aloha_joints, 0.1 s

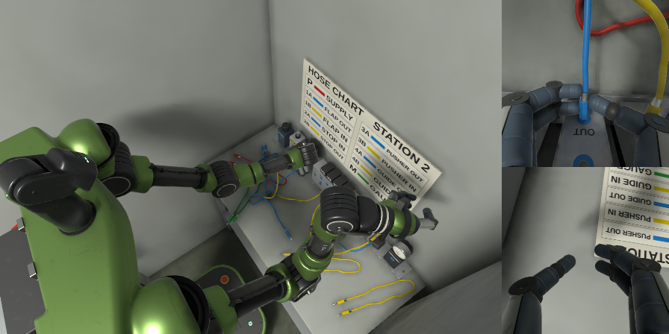R joints 1 42 129 -38 -101 -118, 643 -296 568, 82 0 -57, -15 97 -21, 24, tips 0 -21 145, 12 20 147, -12 20 147. L joints -10 39 44 -41 -86 -78, 694 192 35, 8 0 -100, 5 100 1, 5, tips 0 11 128, 12 -11 130, -12 -12 130. Torso joints 681. Base. Camera 212 -380 1277, 22 48 -85, 83 -54 -10
[-0.167, 0.680, 0.772, -0.709, -1.495, -1.354, 0.04, 0.000, 0.011, 0.128, 0.012, -0.011, 0.130, -0.012, -0.012, 0.130, 0.019, 0.728, 2.257, -0.664, -1.755, -2.060, 0.19, 0.000, -0.021, 0.145, 0.012, 0.020, 0.147, -0.012, 0.020, 0.147, 0.681, 0.000, 0.000, 0.000]

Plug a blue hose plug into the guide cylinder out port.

[-0.166, 0.697, 0.753, -0.709, -1.489, -1.350, 0.00, 0.000, -0.004, 0.117, 0.012, 0.001, 0.124, -0.012, 0.001, 0.124, 0.019, 0.728, 2.256, -0.664, -1.755, -2.060, 0.19, 0.000, -0.021, 0.145, 0.012, 0.019, 0.147, -0.012, 0.020, 0.147, 0.681, 0.000, 0.000, 0.000]
